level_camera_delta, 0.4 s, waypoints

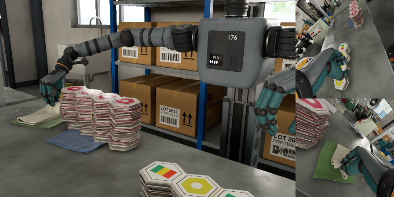R -381 313 1070, -6 99 -9, -54 -11 -83, 1, tips 17 37 125, 22 54 127, 7 51 126, -13 47 121, -27 49 109. L 250 186 482, -1 100 0, 97 1 -26, 23, tips 15 -28 124, 21 -66 125, 4 -66 125, -13 -66 122, -28 -68 110. Camera 369, 0 27 96, 100 0 0

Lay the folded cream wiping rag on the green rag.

R503518510505495498499t504540479i496473487m498487493r500501500l500500500 L500500500500500500499t500500500i500500500m500500500r500500500l500500500
